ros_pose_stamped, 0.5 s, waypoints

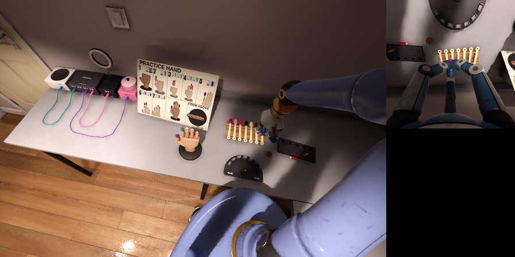R 458 135 195, 4 1 -100, 22 97 2, 0, tips 0 -6 146, 7 4 146, -7 4 147. Base. Head 33 59. Camera -3 188 825, 43 28 -86, 54 -84 0
pose: {position: {x: 0.4583, y: 0.1355, z: 0.1948}, orientation: {x: 0.113, y: 0.993, z: 0.009, w: 0.021}}
gripper: {position: 0.0000}
thumb: {thumb_x: 0.0000, thumb_y: -0.0062, thumb_z: 0.1463}
index: {index_x: 0.0071, index_y: 0.0040, index_z: 0.1460}
middle: {middle_x: -0.0070, middle_y: 0.0042, middle_z: 0.1466}
base: {forward: 0.0000, left: 0.0000, turn_left: 0.000}
head: {pan: 0.576, tilt: 1.032}

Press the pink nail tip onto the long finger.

pose: {position: {x: 0.3585, y: 0.2866, z: 0.2938}, orientation: {x: 0.075, y: 0.996, z: 0.022, w: 0.044}}
gripper: {position: 0.0010}
thumb: {thumb_x: 0.0000, thumb_y: 0.0057, thumb_z: 0.1395}
index: {index_x: -0.0075, index_y: -0.0047, index_z: 0.1364}
middle: {middle_x: 0.0094, middle_y: -0.0057, middle_z: 0.1358}
base: {forward: 0.0000, left: -0.0001, turn_left: 0.000}
